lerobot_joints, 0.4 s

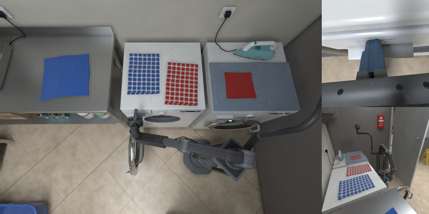R joints -32 88 34 -60 57 -74, 652 227 805, 59 -49 -65, -64 -77 0, 0. Camera 339 299 1957, 19 -20 -96, -71 -70 0
{"j1.pos": -32.4, "j2.pos": 88.0, "j3.pos": 34.0, "j4.pos": -59.8, "j5.pos": 57.3, "j6.pos": -73.5, "grip.pos": 0}

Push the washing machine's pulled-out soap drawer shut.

{"j1.pos": -32.2, "j2.pos": 88.5, "j3.pos": 33.1, "j4.pos": -59.7, "j5.pos": 57.4, "j6.pos": -74.1, "grip.pos": 0}
